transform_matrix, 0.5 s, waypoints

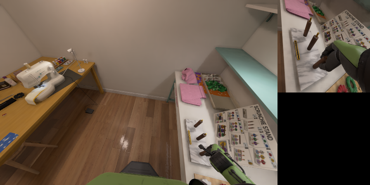R 282 -433 868, 0 0 -100, 61 -79 0, 18, tips 15 30 124, 24 63 125, 6 63 125, -10 41 57. Base. Head 5 48. Camera 129 6 1582, 67 6 -74, 9 -100 0
matrix: 0.793 0.609 0.004 0.282 0.609 -0.793 0.002 -0.433 0.004 0.001 -1.000 0.868; gripper: 0.018; thumb: 0.015 0.030 0.124; index: 0.024 0.063 0.125; middle: 0.006 0.063 0.125; ring: -0.010 0.041 0.057
base: 0.000 0.000 0.000
head: 0.086 0.837

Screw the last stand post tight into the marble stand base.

matrix: 0.960 0.278 0.000 0.282 0.278 -0.960 0.007 -0.432 0.002 -0.007 -1.000 0.868; gripper: 0.002; thumb: 0.017 0.040 0.121; index: 0.023 0.059 0.123; middle: 0.006 0.058 0.123; ring: -0.010 0.043 0.056
head: 0.087 0.840
